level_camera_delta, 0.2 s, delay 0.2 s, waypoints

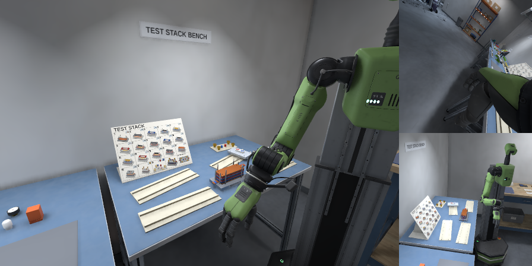R 111 434 396, -5 100 3, -80 -3 -60, 69, tips 15 5 124, 24 89 125, 6 89 126, -10 40 66. Base. Camera 559, 0 32 95, 100 -1 0

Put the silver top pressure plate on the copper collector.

R500500500500500500501t500500500i500500500m500500500r500500500 B500500493
